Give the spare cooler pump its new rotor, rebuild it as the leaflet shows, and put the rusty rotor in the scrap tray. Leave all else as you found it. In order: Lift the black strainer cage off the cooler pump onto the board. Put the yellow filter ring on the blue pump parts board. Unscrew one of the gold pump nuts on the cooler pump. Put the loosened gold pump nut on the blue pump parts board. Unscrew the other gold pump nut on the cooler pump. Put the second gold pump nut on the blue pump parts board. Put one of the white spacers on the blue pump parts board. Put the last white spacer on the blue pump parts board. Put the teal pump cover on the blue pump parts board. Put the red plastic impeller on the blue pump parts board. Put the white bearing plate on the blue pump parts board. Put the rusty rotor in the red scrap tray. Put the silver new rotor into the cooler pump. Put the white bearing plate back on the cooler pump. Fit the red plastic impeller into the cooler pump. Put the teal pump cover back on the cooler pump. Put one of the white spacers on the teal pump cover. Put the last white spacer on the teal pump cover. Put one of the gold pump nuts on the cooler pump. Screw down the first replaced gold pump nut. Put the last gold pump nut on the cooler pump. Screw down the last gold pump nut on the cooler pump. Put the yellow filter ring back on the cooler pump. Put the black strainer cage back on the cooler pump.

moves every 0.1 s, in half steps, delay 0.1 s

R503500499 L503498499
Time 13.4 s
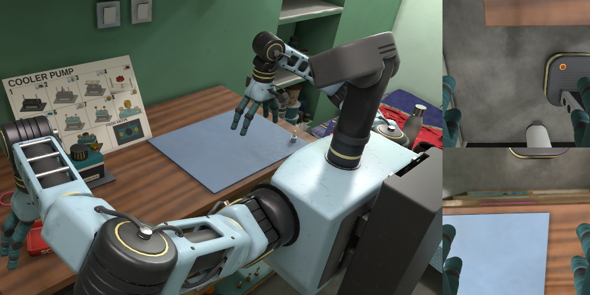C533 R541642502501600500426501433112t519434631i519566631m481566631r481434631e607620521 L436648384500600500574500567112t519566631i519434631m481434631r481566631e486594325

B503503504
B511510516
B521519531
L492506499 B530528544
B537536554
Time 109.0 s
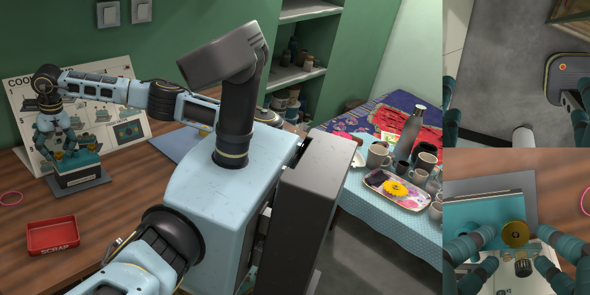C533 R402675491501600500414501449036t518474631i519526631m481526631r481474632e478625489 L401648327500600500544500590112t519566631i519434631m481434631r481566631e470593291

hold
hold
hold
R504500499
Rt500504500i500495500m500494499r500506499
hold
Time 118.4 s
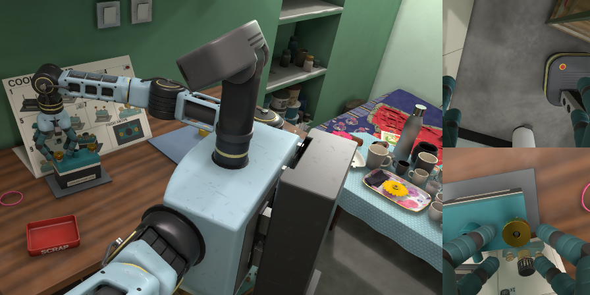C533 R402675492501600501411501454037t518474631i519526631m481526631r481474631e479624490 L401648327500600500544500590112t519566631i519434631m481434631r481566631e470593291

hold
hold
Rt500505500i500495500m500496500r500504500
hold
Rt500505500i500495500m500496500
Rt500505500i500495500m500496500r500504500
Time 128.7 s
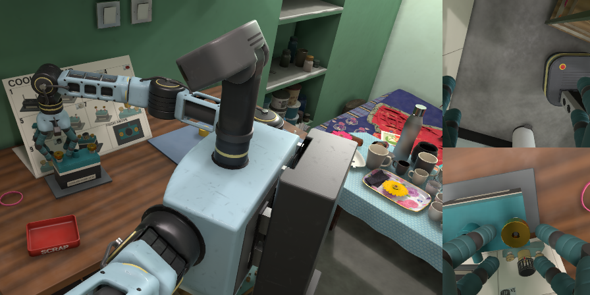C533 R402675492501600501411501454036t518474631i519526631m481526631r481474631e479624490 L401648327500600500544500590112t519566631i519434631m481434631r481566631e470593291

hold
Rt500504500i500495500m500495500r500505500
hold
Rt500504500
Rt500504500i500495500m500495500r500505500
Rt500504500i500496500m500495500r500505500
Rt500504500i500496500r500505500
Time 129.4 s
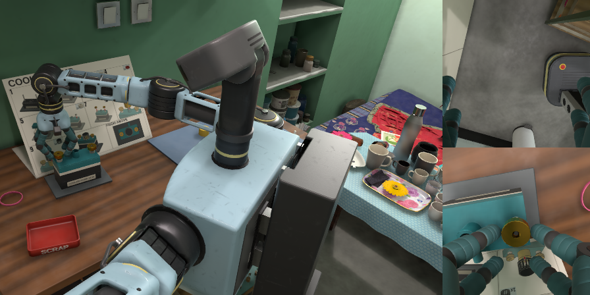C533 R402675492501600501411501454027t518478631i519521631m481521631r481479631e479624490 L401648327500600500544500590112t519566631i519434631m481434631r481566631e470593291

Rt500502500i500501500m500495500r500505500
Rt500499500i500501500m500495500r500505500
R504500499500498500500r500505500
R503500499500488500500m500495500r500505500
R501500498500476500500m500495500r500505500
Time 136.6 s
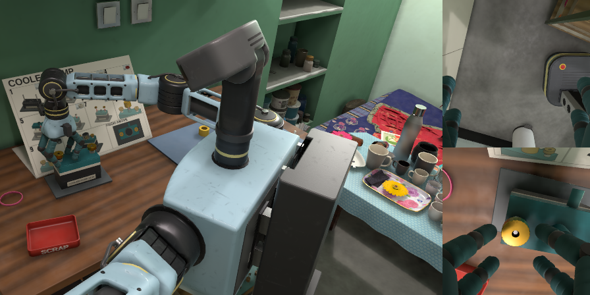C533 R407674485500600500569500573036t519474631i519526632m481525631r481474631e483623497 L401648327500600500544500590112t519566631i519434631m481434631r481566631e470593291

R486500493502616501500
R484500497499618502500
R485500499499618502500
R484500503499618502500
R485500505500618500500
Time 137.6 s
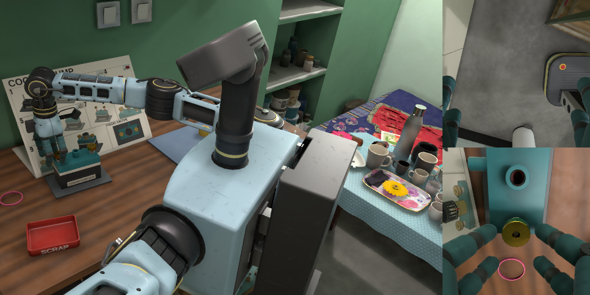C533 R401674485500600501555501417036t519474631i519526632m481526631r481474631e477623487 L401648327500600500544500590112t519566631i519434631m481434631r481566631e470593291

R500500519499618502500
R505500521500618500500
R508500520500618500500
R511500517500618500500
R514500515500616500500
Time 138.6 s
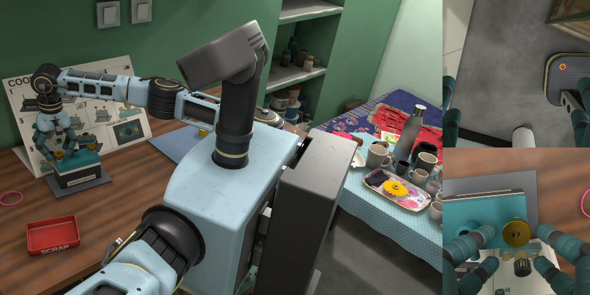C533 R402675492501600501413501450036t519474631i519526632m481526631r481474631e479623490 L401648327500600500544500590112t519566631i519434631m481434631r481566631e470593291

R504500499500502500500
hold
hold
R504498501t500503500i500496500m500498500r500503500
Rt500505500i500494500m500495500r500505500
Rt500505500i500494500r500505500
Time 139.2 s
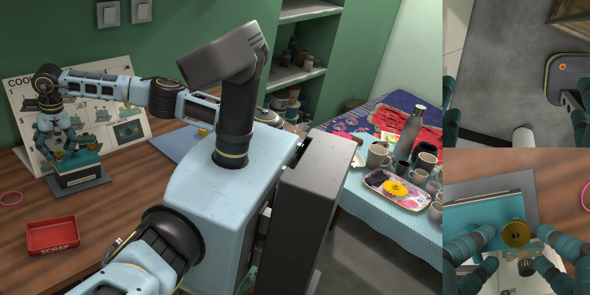C533 R402675492501600500411501454035t519474631i519525632m481525631r481474631e479623490 L401648327500600500544500590112t519566631i519434631m481434631r481566631e470593291

Rt500505500i500494500m500495500r500505500
Rt500505500i500494500m500495500r500505500
Rt500505500i500499499m500495500r500505500
Rt500500499i500499499m500495500r500505500
R502500501500492500500t500500499m500495500r500505500
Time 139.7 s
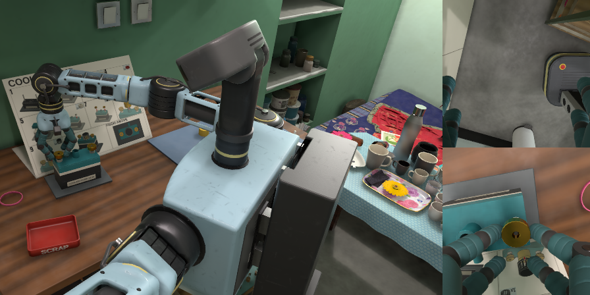C533 R402675492501600500411501454023t519481632i519520632m481518631r481482631e479623490 L401648327500600500544500590112t519566631i519434631m481434631r481566631e470593291

R501500498500482500500m500495500r500505500
R499498497500466500500m500495500r500505500
R498498495500452500500m500495500r500505500
R498498495500442500500m500495500r500505500
R498498493500440500500i500499500m500495500r500505500
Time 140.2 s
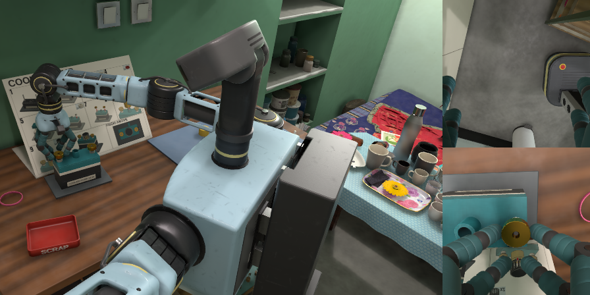C533 R402675491501600500421501439024t519480631i519520631m481511631r481489631e478623489 L401648327500600500544500590112t519566631i519434631m481434631r481566631e470593291

R498498493500438500500m500495500r500505500
R498500493500438500500t500501500i500497499m500498499r500502499
R499500491500438500500t500505498i500491497m500493496r500508496
R499500491500438500500t500509497i500484494m500487493r500513493
R501498490500438500500t500511496i500482493m500485492r500515492
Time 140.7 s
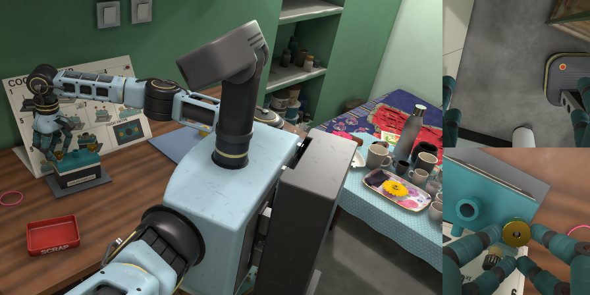C533 R400675490501600501458501409022t519481631i519519631m481507631r481493631e477623486 L401648327500600500544500590112t519566631i519434631m481434631r481566631e470593291

R503498491500438500500t500510497i500484494m500486493
R503498491500438500500i500484494
R503498491500438500500
R506498489499438502500
R508498490499438502500
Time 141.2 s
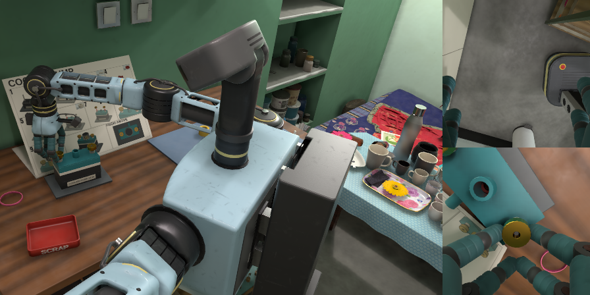C533 R400675488501600501505501400020t519482630i519518631m481506630r481494630e476623484 L401648327500600500544500590112t519566631i519434631m481434631r481566631e470593291

R507498492500440500500
R507498492500440500500
R510498491500438500500
R512498491500438500500
R511498493500438500500
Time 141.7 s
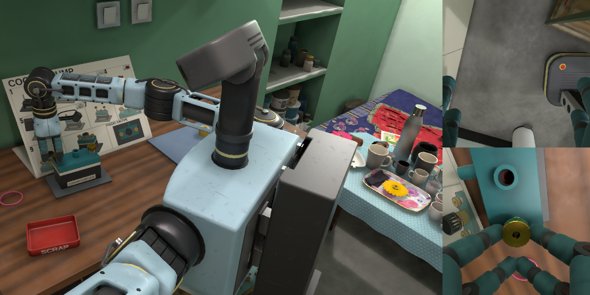C533 R400675485500600501551501414020t519482630i519518631m481506630r481494630e477623487 L401648327500600500544500590112t519566631i519434631m481434631r481566631e470593291

R511498493500438500500
R512498496500438500500
R512498496500438500500
R512498496500440500500
R513498498500440500500
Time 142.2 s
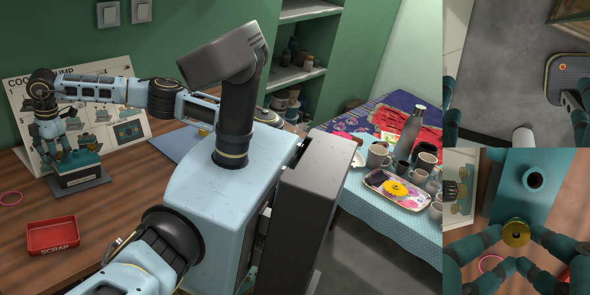C533 R402675484499600501585501448020t519482630i519518631m481506630r481494630e478623490 L401648327500600500544500590112t519566631i519434631m481434631r481566631e470593291

R513498498500438500500
R513498498500438500500
R513498500500438500500
R515498501500438500500
R514498503500438500500
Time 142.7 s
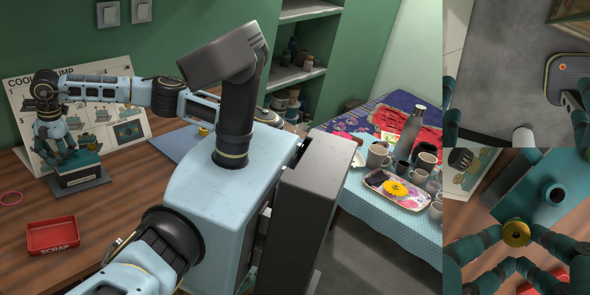C533 R404675483499600501600501493020t519482630i519518631m481506630r481494630e480623493 L401648327500600500544500590112t519566631i519434631m481434631r481566631e470593291

R514498503501438498500
R513498505501438498500
R513498507500438500500
R513498507498440499500
R513498507498440499500
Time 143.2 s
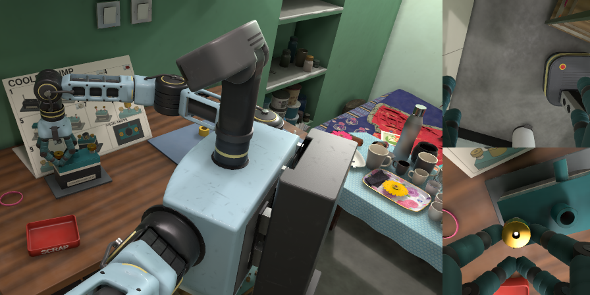C533 R406675484499600501592500540020t519482630i519518631m481506630r481494630e482623495 L401648327500600500544500590112t519566631i519434631m481434631r481566631e470593291

R510498508500438500500
R510498508500438500500
R510498508500446500500
R508498507500458500500
R506496506500472500500
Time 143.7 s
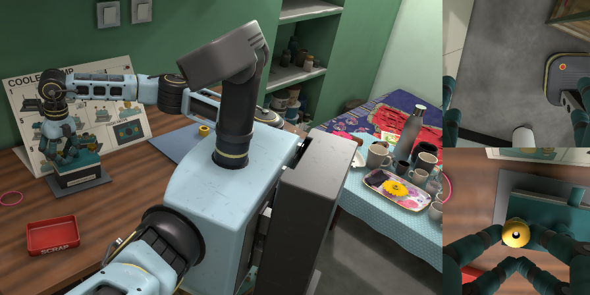C533 R408675485500600500564500577020t519482630i519518631m481506630r481494630e484623498 L401648327500600500544500590112t519566631i519434631m481434631r481566631e470593291

R505494504t500509497i500485495m500488494r500513494
R504492501t500506498i500490497m500492496r500508496
Ri500491497
Rt500507498i500489496m500491496r500510495
Rt500508497i500487495m500489494r500511494
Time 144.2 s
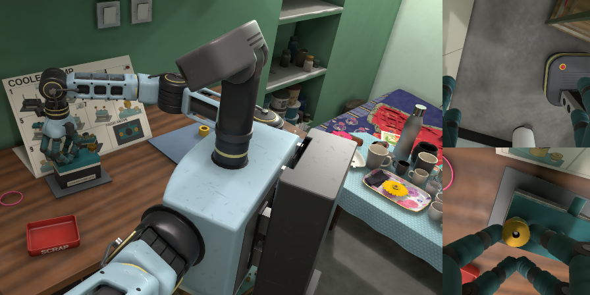C533 R408674485500600500554500584020t519482630i519518631m481506630r481494630e484623498 L401648327500600500544500590112t519566631i519434631m481434631r481566631e470593291

Rt500509497i500485495m500487494r500513494
Rt500510496i500484494m500486493r500514493
hold
hold
R504498501
hold
hold
hold
R504498501
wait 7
Rt500510497i500485494
Rt500505499i500493498m500494497r500507497
Rt500499500i500501500m500501500r500499500
Rt500498500i500503500m500502500r500498500
Rt500496500i500504500m500504500r500496500
Rt500490500i500510500m500516500r500484500
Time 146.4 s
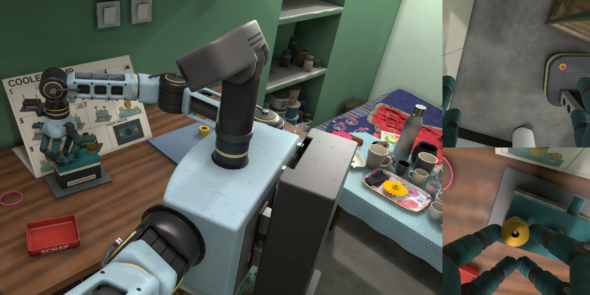C533 R408674485500600500554500584024t519479631i519519631m481508630r481492630e484623498 L401648327500600500544500590112t519566631i519434631m481434631r481566631e470593291

Rt500490500i500507500m500517501r500483501
Rt500496501i500504500r500485501
Rt500502500m500508500r500492500
R501498498500512500500m500504500
R499496496500532500500t500502500
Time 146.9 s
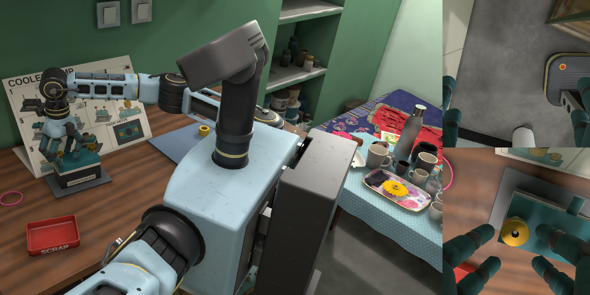C533 R408674485500600500554500584038t519473631i519526631m481524631r481475631e484623498 L401648327500600500544500590112t519566631i519434631m481434631r481566631e470593291

R494496494500562500500r500499500
R491498490499590502500
R489500490501608503500
R487500493502614501500
R486500497500616500500
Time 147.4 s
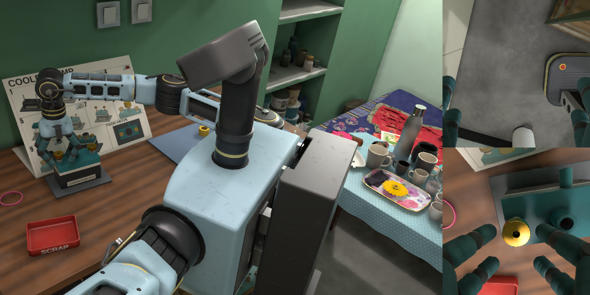C533 R406674484499600500592500540036t519474631i519526631m481526631r481474631e482623496 L401648327500600500544500590112t519566631i519434631m481434631r481566631e470593291

R484500498500618500500
R485500501499618502500
R485498505501618503500
R488498511501618503500
R489500513500618500500
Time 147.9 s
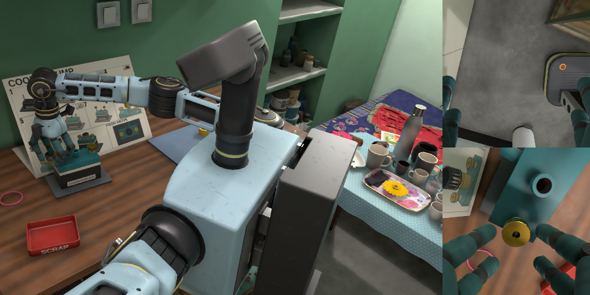C533 R402674484499600501588501452036t519474631i519526631m481526631r481474631e479623490 L401648327500600500544500590112t519566631i519434631m481434631r481566631e470593291

R491500514500618500500
R494500517500618500500
R498500518502618501500
R500500519501618503500
R503500520499618502500
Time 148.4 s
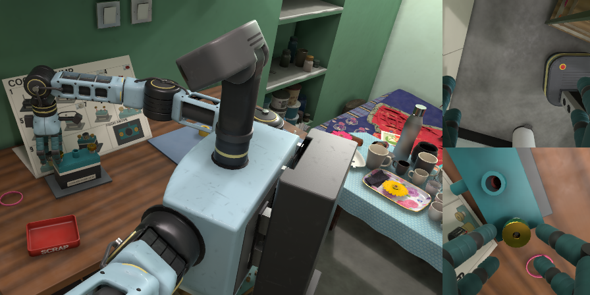C533 R400674487500600501515501401036t519474631i519526631m481526631r481474631e476622486 L401648327500600500544500590112t519566631i519434631m481434631r481566631e470593291

R508500520499618502500
R510500519500618500500
R514500515500616500500
R514500514500604500500
R513500511500586500500
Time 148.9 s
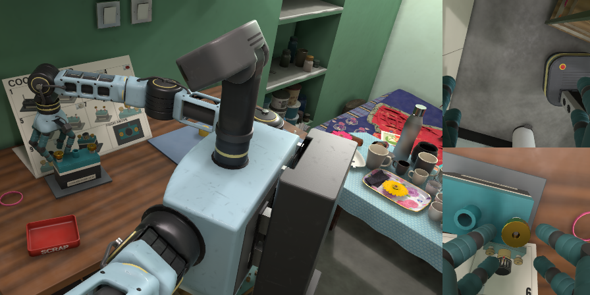C533 R401674491501600501431501427036t519474631i519526631m481526631r481474631e477623487 L401648327500600500544500590112t519566631i519434631m481434631r481566631e470593291

R511498506500556500500
R508498503500530500500
hold
hold
hold
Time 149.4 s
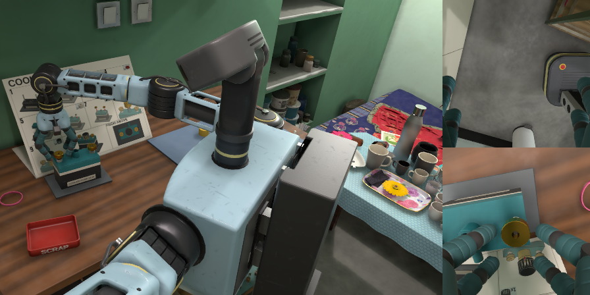C533 R402674492501600501411501454036t519474631i519526631m481526631r481474631e479623490 L401648327500600500544500590112t519566631i519434631m481434631r481566631e470593291

Rt500501500i500498500m500499500r500501500
Rt500505500i500495500m500495500r500505500
Ri500495500
Rt500505500i500495500r500505500
Rt500505500i500495500m500495500r500505500
Rt500505500i500495500r500505500
Rt500501500i500495500m500496500r500505500
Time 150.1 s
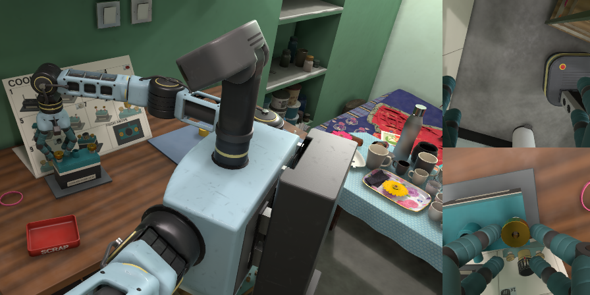C533 R402674492501600501411501454025t519480631i519520631m481521631r481480631e479623490 L401648327500600500544500590112t519566631i519434631m481434631r481566631e470593291

Ri500500499m500496500r500505500
Rt500499499i500500499m500496500r500505500
R504500501499492502500m500496500r500505500
R503500499499482502500m500496500r500505500
R501498498500468500500m500496500r500505500
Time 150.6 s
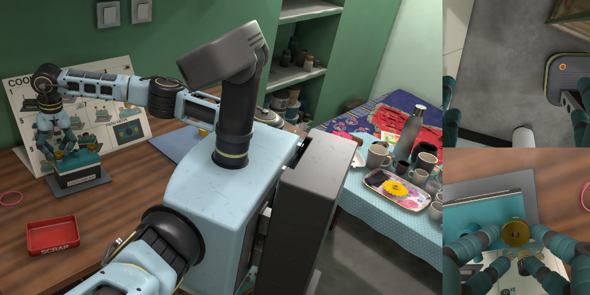C533 R402675492501600501412501453025t519479631i519520631m481515631r481487631e479623490 L401648327500600500544500590112t519566631i519434631m481434631r481566631e470593291

R498498495500454500500m500496500r500505500
R496498494500444500500t500499500m500496500r500505500
R496498492500440500500m500496500r500505500
R498498493500438500500m500496500
R498500493500438500500i500499500m500499500r500501500
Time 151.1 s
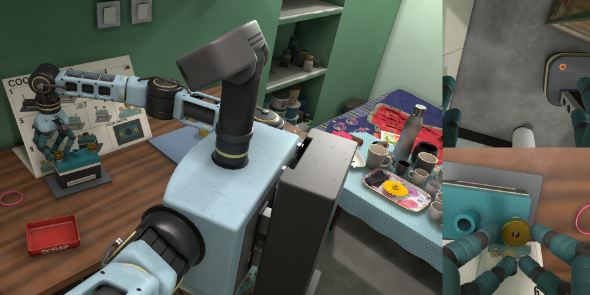C533 R401674491501600501433501426025t519479631i519520631m481509631r481494631e477623487 L401648327500600500544500590112t519566631i519434631m481434631r481566631e470593291

R500500494500438500500t500505499i500492498m500493497r500507497
R501498492500438500500t500504500i500496500m500495500r500502500
R501498490500438500500i500501500
R503498491500438500500t500501500i500495499m500496498r500505498
R503500491500438500500t500505498i500488496m500490494r500512494
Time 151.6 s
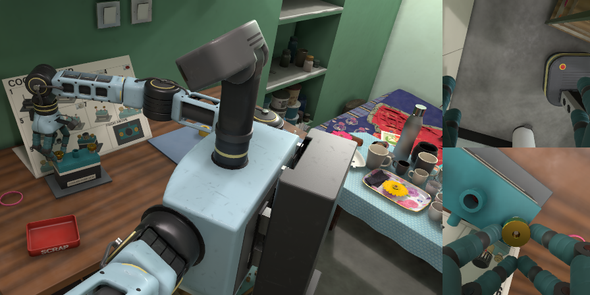C533 R400674489501600501476501403023t519481631i519520631m481507632r481494632e476622485 L401648327500600500544500590112t519566631i519434631m481434631r481566631e470593291

R503500491500438500500t500509496i500482493m500485491r500518490
R505500491500438500500t500507497i500485494m500487493r500514492
R507498492500438500500t500505499i500488496m500489495r500512494
R507498492500438500500t500502500i500494498m500494497r500507497
R509498493500440500500i500493498m500493497r500508496
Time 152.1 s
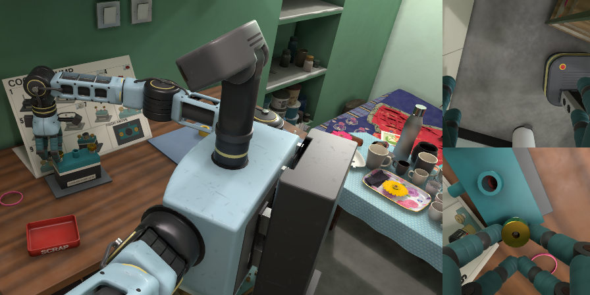C533 R400675487500600501519501402020t519482630i519518630m481507631r481496631e476622485 L401648327500600500544500590112t519566631i519434631m481434631r481566631e470593291

R509498493500440500500
R509500493500438500500t500504498i500491497m500491496r500510495
R511500493500438500500t500505498i500489496m500489495r500511494
R511498493500438500500t500506498i500488496m500488494r500513494
R513498494498438499500t500507498i500486495m500486493r500514493
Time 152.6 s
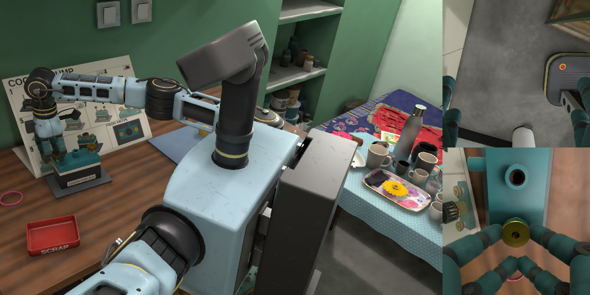C533 R401675485500600501562501422021t519481630i519518631m481507631r481496631e477623487 L401648327500600500544500590112t519566631i519434631m481434631r481566631e470593291

R512498496498438499500t500508497i500485494m500485492r500516491
R512498496500438500500
R511498498500440500500t500509497i500485494m500484492
R513498498500440500500
R513498498500438500500
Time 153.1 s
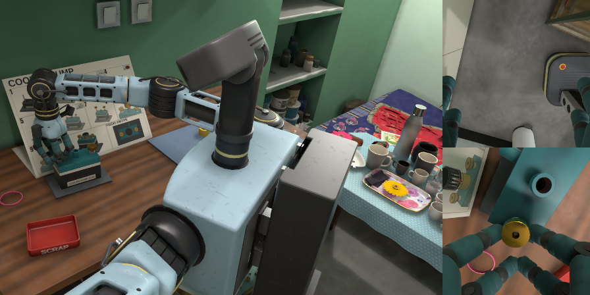C533 R403674484500600501593501464020t519482630i519517630m481507630r481496631e479623490 L401648327500600500544500590112t519566631i519434631m481434631r481566631e470593291

R513498500500438500500
R513498500500438500500
R514498503498438499500
R514500503498438499500
R513500505500438500500
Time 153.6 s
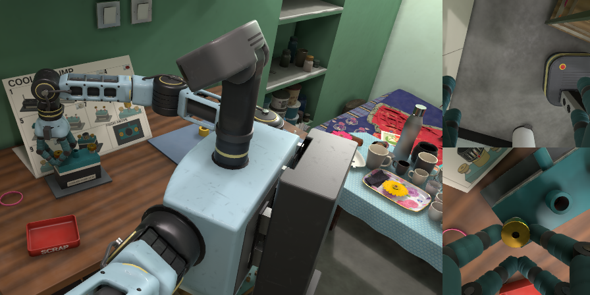C533 R405674483499600501599500511020t519482630i519517630m481507630r481496631e481623494 L401648327500600500544500590112t519566631i519434631m481434631r481566631e470593291

R513500505500440500500
R513498505500440500500
R511498506500438500500
R510498508500438500500
R510498508500438500500
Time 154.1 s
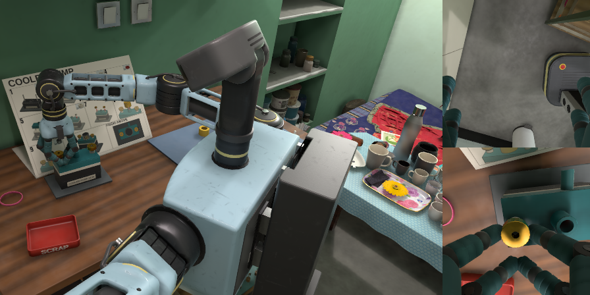C533 R407674484499600500583500556020t519482630i519517630m481507630r481496631e483623496 L401648327500600500544500590112t519566631i519434631m481434631r481566631e470593291

R510498508500446500500
R508500507500456500500
R505498504500470500500
R504494501
Rt500507498i500487495m500487494r500514493
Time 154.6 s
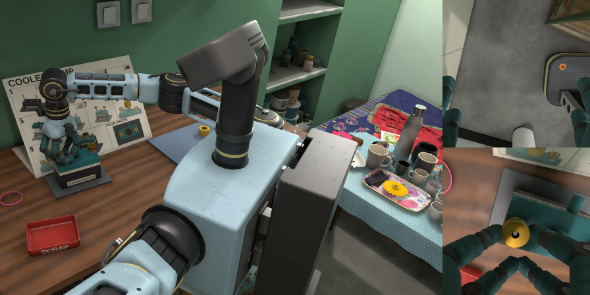C533 R408674485499600500557500582019t519482630i519517630m481507630r481496631e484623498 L401648327500600500544500590112t519566631i519434631m481434631r481566631e470593291

Rt500503500i500492498m500492497r500509496
R504498501t500502500i500494498m500493497r500507497
hold
hold
Rt500504499
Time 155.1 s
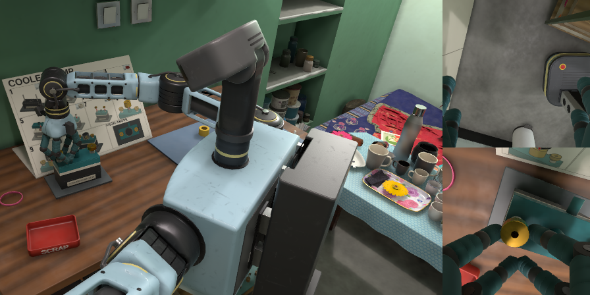C533 R408674485500600500553500584021t519481631i519518631m481507631r481496631e484623498 L401648327500600500544500590112t519566631i519434631m481434631r481566631e470593291

R502494501
R502490501
R502486501
R504486499
R504484499
R504484501
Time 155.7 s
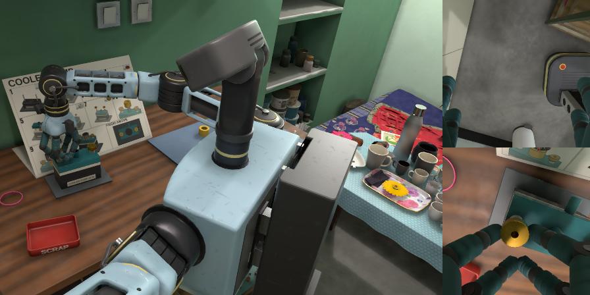C533 R408672485500600500554500584021t519481631i519518631m481507631r481496631e484622498 L401648327500600500544500590112t519566631i519434631m481434631r481566631e470593291

R502484501
R502488501
hold
hold
hold
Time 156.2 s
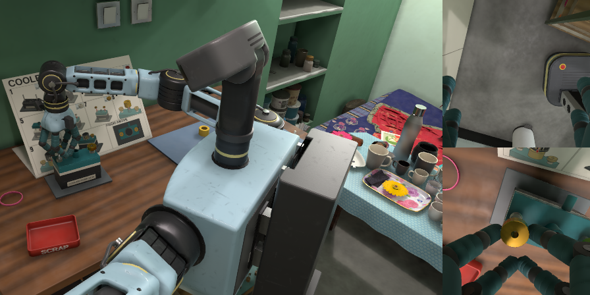C533 R408669485499600500554500584021t519481631i519518631m481507631r481496631e484621498 L401648327500600500544500590112t519566631i519434631m481434631r481566631e470593291

R504482501
R506466502
R516460508500508500500
R530466517500516500500
R548480532500526500500
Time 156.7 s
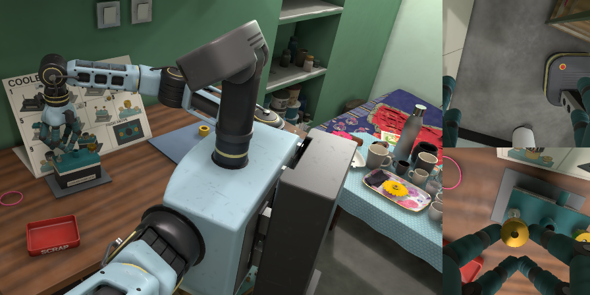C533 R409664486499600500556500583021t519481631i519518631m481507631r481496631e484619498 L401648327500600500544500590112t519566631i519434631m481434631r481566631e470593291

R562494541498534499500i501493498r500509496
R571502544498542499500t500506498i501491497m500490496r500510495
R573506545498544499500t500507498i501490497m500489495r500512494
R573506545500544500500t500508497i501488496m500487494r500513493
R575506546500544500500t500508497i501487495m500486493r500515492
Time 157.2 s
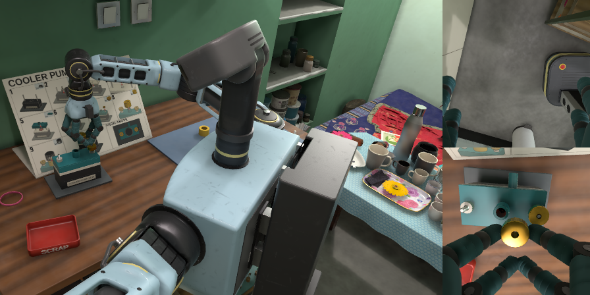C533 R423663495499600500577501564020t519481630i519517631m481507631r481496631e496619510 L401648327500600500544500590112t519566631i519434631m481434631r481566631e470593291

R575506546499542497500t500509497i501485494m500484492r500516491
R575506546499542497500i501485494
R574508548499544497500i501485494
R574508548500544500500i501485494
R574506548500544500500
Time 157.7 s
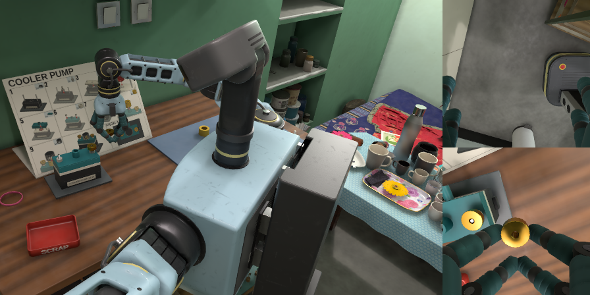C533 R439665505499600500594501535019t519482630i519517630m481507631r481496631e512621520 L401648327500600500544500590112t519566631i519434631m481434631r481566631e470593291

R575506546499544497500
R575506546499544497500
R575506546499542497500
R575506546500542500500
R575506546500542500500
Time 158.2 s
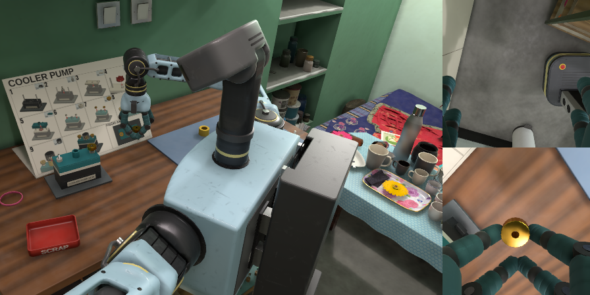C533 R455666515499600500600501503019t519482630i519517630m481507631r481496631e529622525 L401648327500600500544500590112t519566631i519434631m481434631r481566631e470593291

R575506546500544500500
R573506545499544497500
R573506545499542497500
R573506547501542498500
R573506547500542500500t499507498i501488496m500487494r500514493
